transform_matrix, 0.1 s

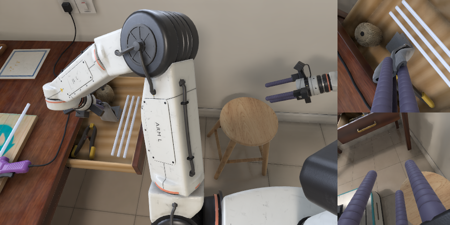R 562 -55 762, 7 86 -51, 90 17 41, 59. L 463 598 769, 47 0 -88, -44 -87 -24, 12. Camera -5 210 1460, 55 13 -83, 12 -99 -8
right matrix: -0.437 0.897 0.072 0.562 0.484 0.167 0.859 -0.055 0.758 0.410 -0.507 0.762; gripper: 0.059
left matrix: 0.765 -0.440 0.470 0.463 -0.499 -0.867 0.001 0.598 0.407 -0.235 -0.883 0.769; gripper: 0.012

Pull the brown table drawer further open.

left matrix: 0.766 -0.440 0.469 0.462 -0.499 -0.867 0.000 0.598 0.406 -0.234 -0.883 0.767; gripper: 0.009
